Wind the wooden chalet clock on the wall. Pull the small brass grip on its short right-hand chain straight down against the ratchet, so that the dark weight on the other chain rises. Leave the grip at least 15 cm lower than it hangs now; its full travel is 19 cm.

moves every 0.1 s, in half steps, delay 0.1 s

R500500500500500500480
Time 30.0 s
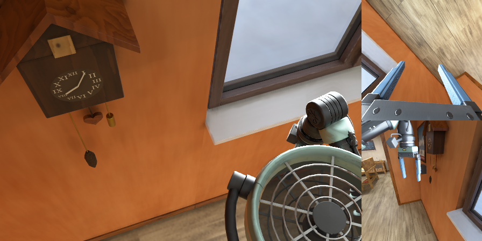C561 R575725345500600500456500410080e600694281

R492504502504504503500
R477512508511508503500e513498486
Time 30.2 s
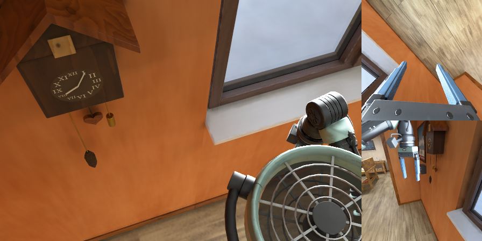C561 R575725345500600501456500410063e600694281

R459520513517514506500e516498484
R441524517524520510500e518516488
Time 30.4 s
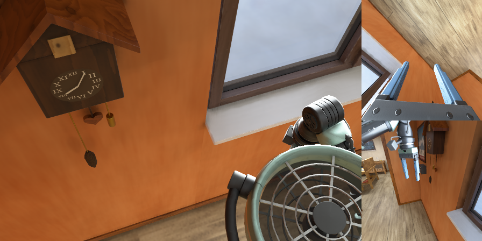C561 R572727346498600506452504412060e601694280

R426526520527522512500e515524494
R418524525527522515500e507524501
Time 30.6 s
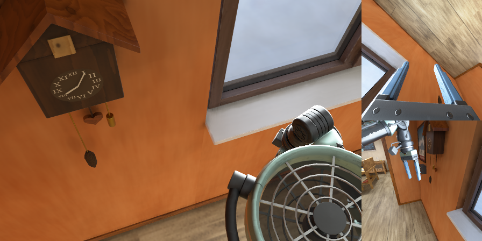C561 R567729348496599513447509416060e603696279

R412522526527522515500e499524507
R405520527526522518500e493522513
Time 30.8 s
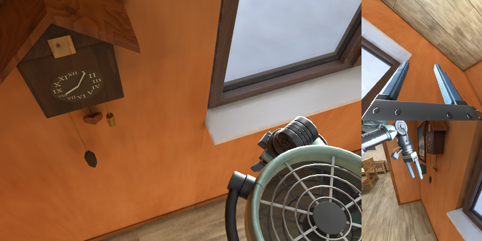C561 R557732350493597524439515422060e604698279

R401516527526522518500e485530522
R396514527526522518500
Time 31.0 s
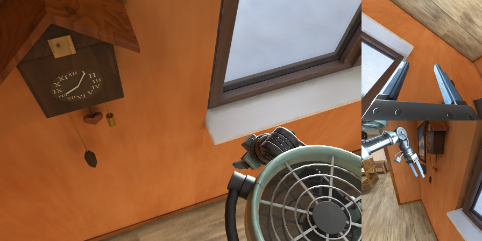C561 R544735354488592537430519431060e603700280

R392512528524520519500
R392508528522518520500
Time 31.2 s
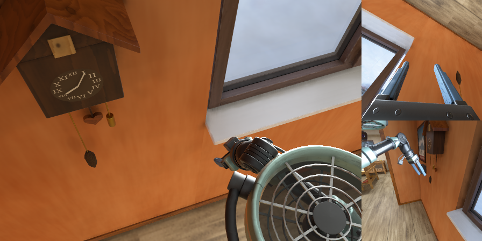C561 R532736357486587547423520439060e600704284

R394508527522516520500e454518537
R394506527521514521500e449512535
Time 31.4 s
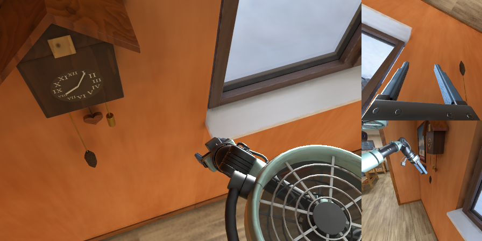C561 R523737360484583553419520445060e595706288

R393506525520514519500e438510536
R394504527520514519500e431512536
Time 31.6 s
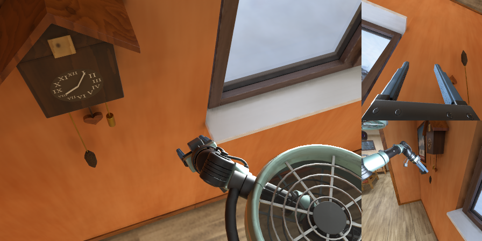C561 R508738363480576562414517452060e589707292

R394502527518512520500
R394502527518512520500
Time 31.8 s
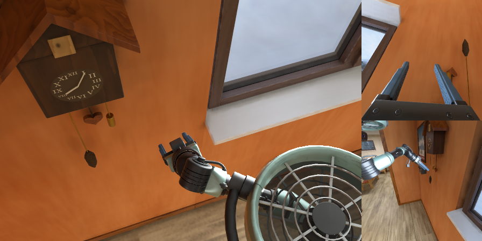C561 R496738366479570568410514458060e581709297

R395504526517510518500e416520526
R394502524517510518500e415516519
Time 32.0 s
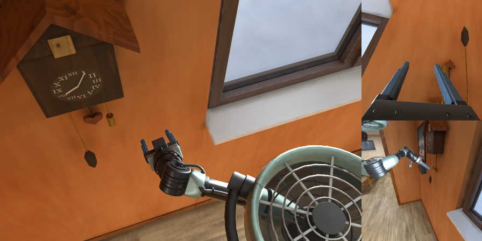C561 R484738369477564574408510463060e572711300

R403502524516508516500e416514514
R419502519512506514500
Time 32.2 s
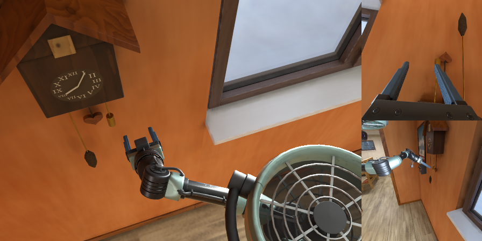C561 R472739372475557578406505466060e562713302

R440500515509506511500
R457498512507504508500
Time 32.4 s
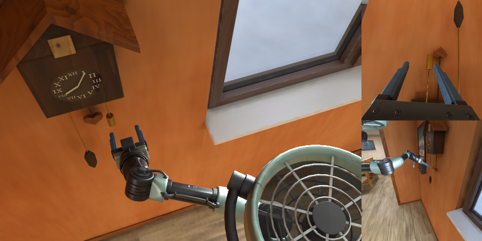C561 R465739373475554580405503468060e554714303

R474500507505502504500
hold
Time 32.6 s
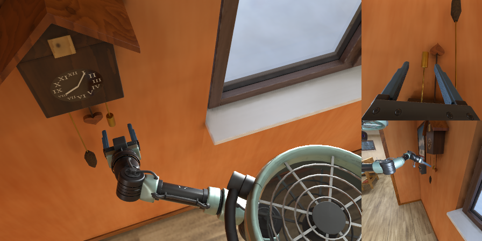C561 R459739375474551582405500470060e549716303

hold
hold
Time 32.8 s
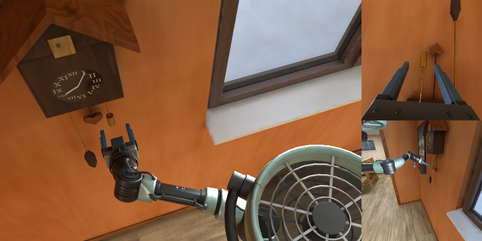C561 R459739375474550583405500470060e548716303

hold
hold
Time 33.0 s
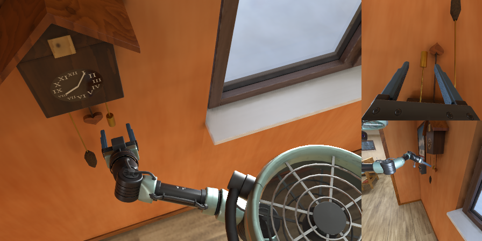C561 R459739375474550583405500470060e548716303

R501500502
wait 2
R499502503
R494508515
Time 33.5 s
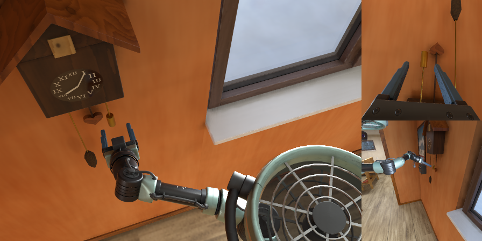C561 R459739375474550583405500470060e548716303

R487516530
R478522544e469502497
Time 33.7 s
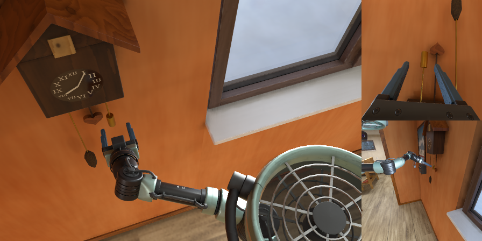C561 R459740377474550583405500470060e547716303

R473526551e460500494
R476524547501500502500
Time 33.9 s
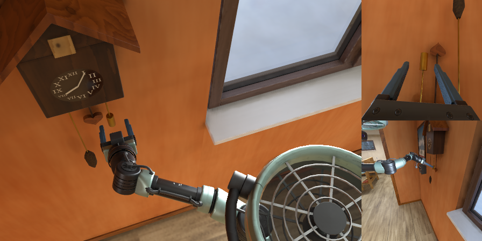C561 R457742382474550583405500470060e543717303

R482520537501500502490
R488516527
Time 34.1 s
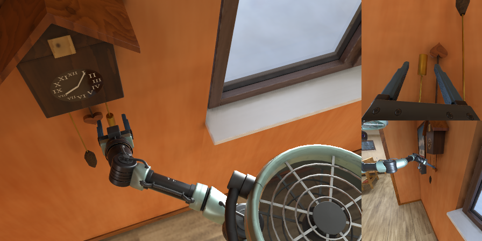C561 R454745387474550583404500470060e538717302

R493512520
R497506511
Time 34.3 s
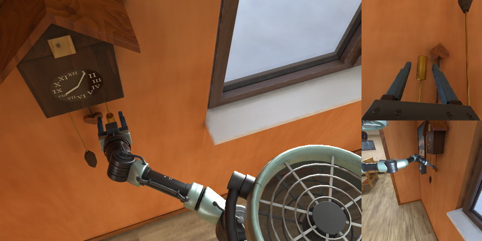C561 R452747390474550583405500470050e535718302

hold
hold
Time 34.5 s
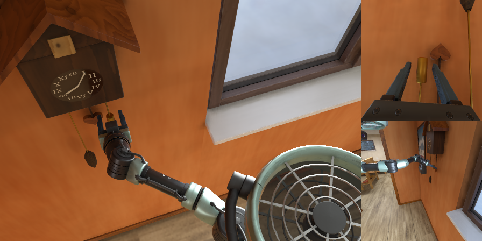C561 R452748392474550583405500470050e534719301

R502500499500500500460
R502500499500500500460
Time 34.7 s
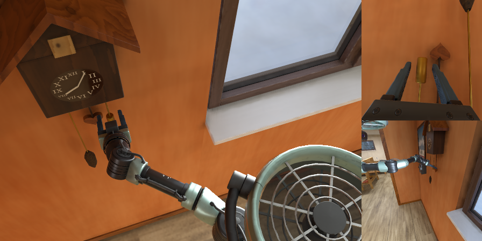C561 R452748392474550583405500470050e534719301

R500500500500500500460
R500500500500500500465
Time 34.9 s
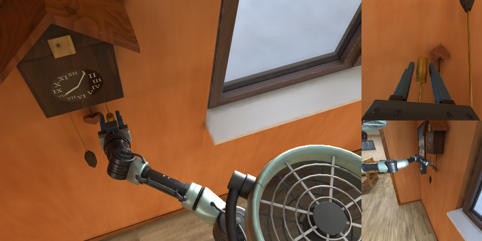C561 R452748392474550583405500470027e534719302

hold
hold
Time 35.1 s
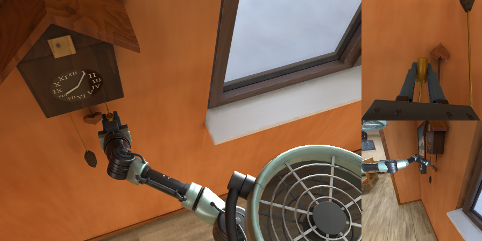C561 R452748392474550583405500470021e534719302

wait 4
R498500501
hold
hold
R498510501
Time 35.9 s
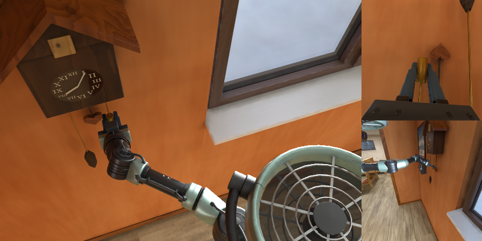C561 R452748392474550583405500470021e534719301

R497524499
R497544499
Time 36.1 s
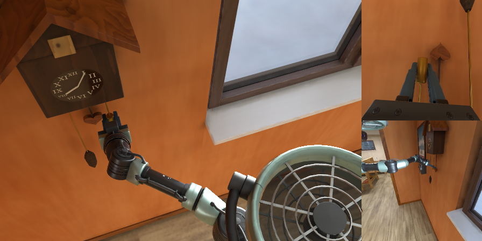C561 R452748392474550583405500470021e534719301

R497556499
R497568499
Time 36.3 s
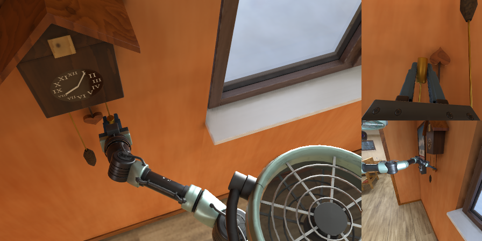C561 R452752392474549583405500470021e533721301

R497574499
R497578499e493528495
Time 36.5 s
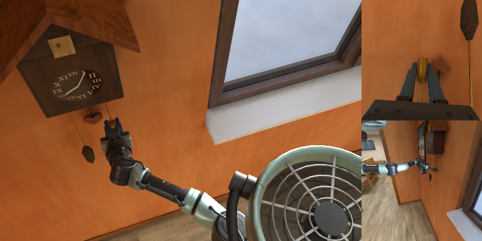C561 R452759392474549583404500470021e533724301

R497578499
R497580499
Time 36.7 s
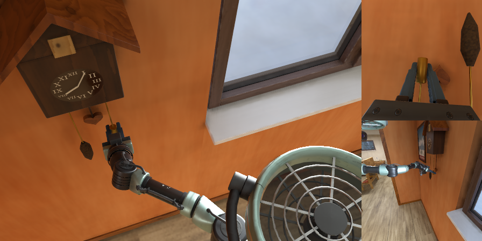C561 R452766392474549583404500471021e533727300

R497580499
R497576499
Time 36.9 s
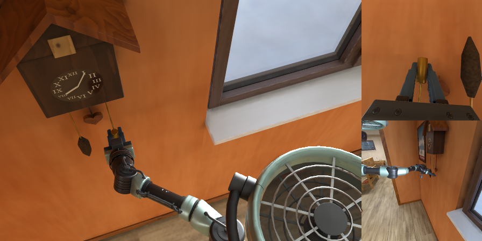C561 R452774392474549583404500471021e531731299

R497572499
R497564499
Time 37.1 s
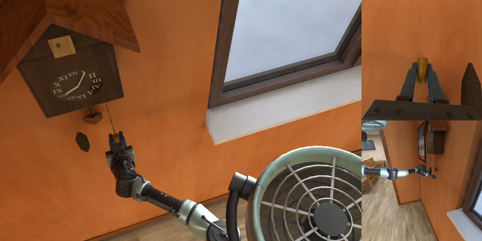C561 R452781392474549583404500471021e530734298

R497554499
R497542499
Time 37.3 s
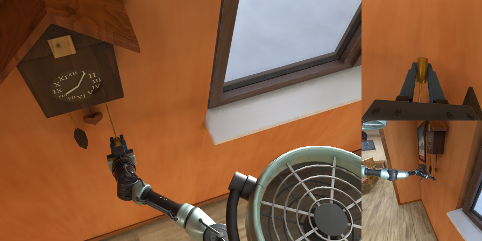C561 R452786392474549583404500471021e528737296

R497532499
R497522499
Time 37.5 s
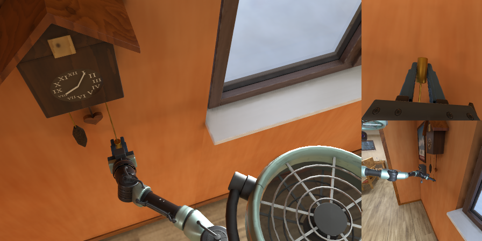C561 R452789392474549583404500471021e527739295

hold
hold
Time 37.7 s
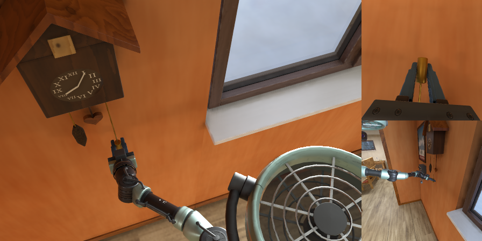C561 R452790392474549583404500471021e526740295

hold
R498502501500500500500
hold
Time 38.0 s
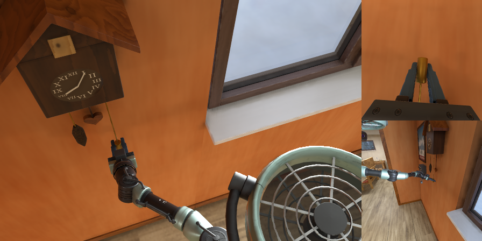C561 R452790392474549583404500471021e526740295

hold
hold
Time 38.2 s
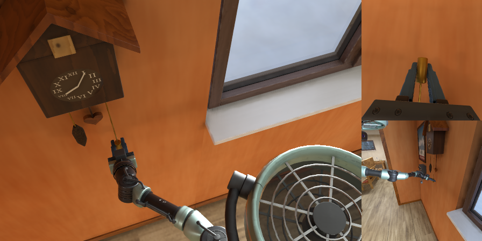C561 R452790392474549583404500471021e527740295

R498502501500500500519
hold
